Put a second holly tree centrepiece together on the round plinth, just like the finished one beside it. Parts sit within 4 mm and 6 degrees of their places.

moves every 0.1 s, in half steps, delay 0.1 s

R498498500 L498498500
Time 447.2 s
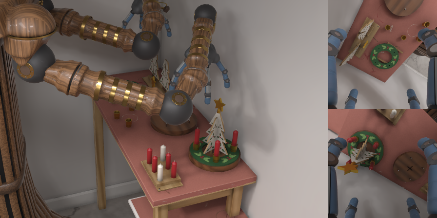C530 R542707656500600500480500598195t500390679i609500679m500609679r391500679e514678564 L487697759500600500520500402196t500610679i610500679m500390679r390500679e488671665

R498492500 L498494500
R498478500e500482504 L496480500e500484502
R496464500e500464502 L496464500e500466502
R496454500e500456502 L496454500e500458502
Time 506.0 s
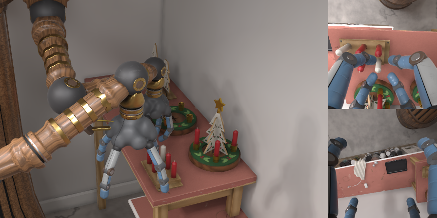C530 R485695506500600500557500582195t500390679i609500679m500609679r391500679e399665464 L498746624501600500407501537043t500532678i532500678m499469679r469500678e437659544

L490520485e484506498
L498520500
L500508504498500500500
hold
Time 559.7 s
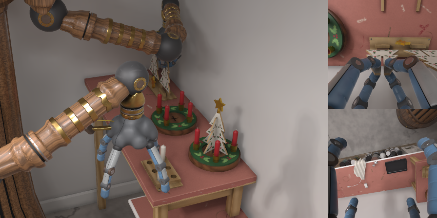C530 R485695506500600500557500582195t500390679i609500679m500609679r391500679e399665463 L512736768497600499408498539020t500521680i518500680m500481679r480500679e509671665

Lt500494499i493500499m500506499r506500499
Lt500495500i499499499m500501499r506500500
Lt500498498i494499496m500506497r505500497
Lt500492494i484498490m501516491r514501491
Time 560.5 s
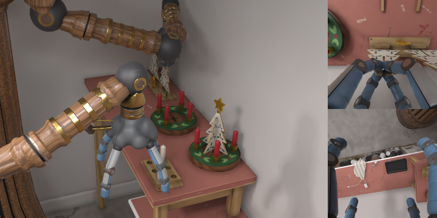C530 R485695506500600500557500582195t500390679i609500679m500609679r391500679e399665463 L512736768497600499408498539006t500514677i511503677m498488677r487498677e509671665

L497448492i477495485
L492440483m504522485r521504486
L487450457500502500500e509482459
L479470422e510488424
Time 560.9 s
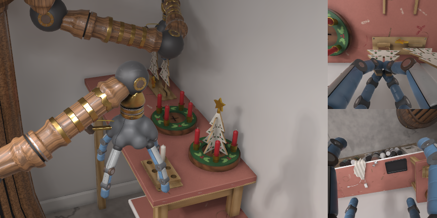C530 R485695506500600500557500582195t500390679i609500679m500609679r391500679e399665463 L511725765498600499408498539006t500514677i511503678m498488677r487499677e510668664

L477488398500504498500e511478398
L478498392i477494485r521505486e504482391
L488500393500504500500e494496390
L500502393
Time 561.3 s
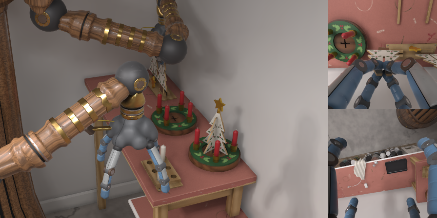C530 R485695506500600500557500582195t500390679i609500679m500609679r391500679e399665463 L508723743499600500409500541006t500514677i511503678m498488677r487499677e512664643

L514502394498504500500
L529502396i477493485m505522485r521506486
L537502403498502500500e473498404
L540502411498504500500e472494413
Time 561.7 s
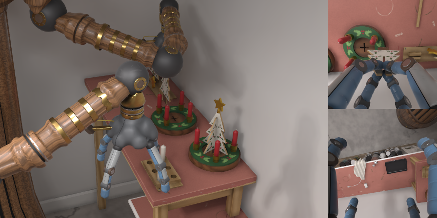C530 R485695506500600500557500582195t500390679i609500679m500609679r391500679e399665464 L513724720500600500410500543006t500514677i511503678m498488677r487499677e508666620

L538502423e474496430
L531504438i477492485m506522485r521507486e478496444
L522510459
L508520483
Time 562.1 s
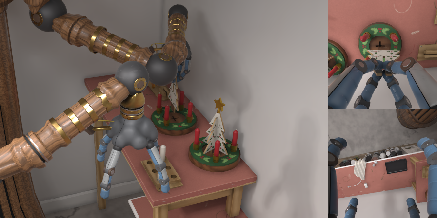C530 R485695506500600500557500582195t500390679i609500679m500609679r391500679e399665464 L521725704500600500411500545006t500514677i511503678m498488677r487499677e502665604

L498520496
Li477491485m507522485r521508486
hold
hold
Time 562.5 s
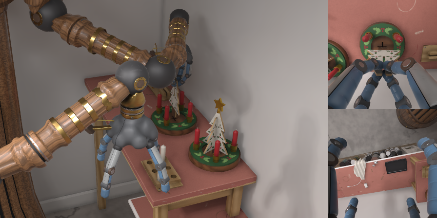C530 R485695506500600500557500582195t500390679i609500679m500609679r391500679e399665464 L521728703500600499410500545006t500514677i511503678m498488677r487499677e501666602

Li477490485r521509486
hold
L498502500
L498506498
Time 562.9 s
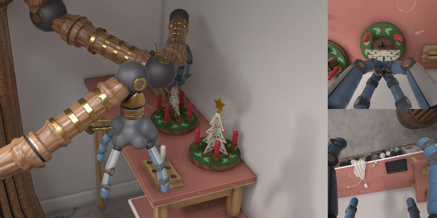C530 R485695506500600500557500582195t500390679i609500679m500609679r391500679e399665464 L522728703500600499411500545006t500514677i511503678m498488677r487499677e501666602

L498508498i477489485m508522485r521510486
L498508498
L498506498498500500500
L496506496
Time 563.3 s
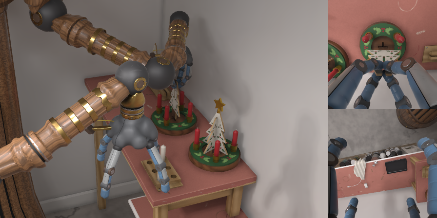C530 R485695506500600500557500582195t500390679i609500679m500609679r391500679e399665464 L522731703500600499411500545006t500514677i511502678m498488677r487499677e501667602

L496508498
L498508498t499485491i477488484m509522485r521511486
L498508498
L496508500
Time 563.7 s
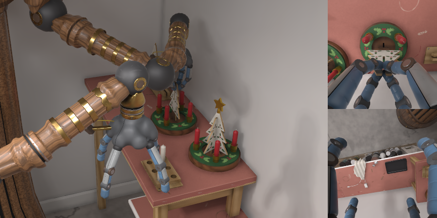C530 R485695506500600500557500582195t500390679i609500679m500609679r391500679e399665464 L522733702499600498411500545006t500514677i511502678m498488677r487499677e500668602

L496508500
L498508500t499485491m510523485r521512486
L498508500
L496506500
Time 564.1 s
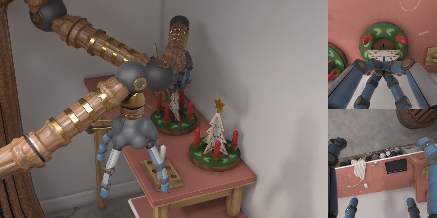C530 R485695506500600500557500582195t500390679i609500679m500609679r391500679e399665464 L522735702499600498411500545006t500514677i511502678m499488677r487499677e500670603

L496506500
L496508498
L496506498t499485491i477487484r521513486e497498494
L498498500e498502496
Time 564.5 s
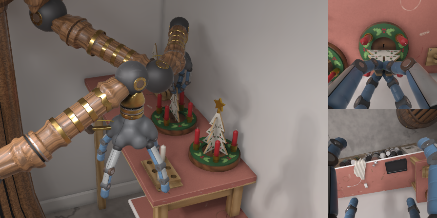C530 R485695506500600500557500582195t500390679i609500679m500609679r391500679e399665464 L522737702500600498411500545006t500514677i511502678m499488677r487499677e500671602

hold
hold
hold
Lt499485491i477486484m511523485r521514486
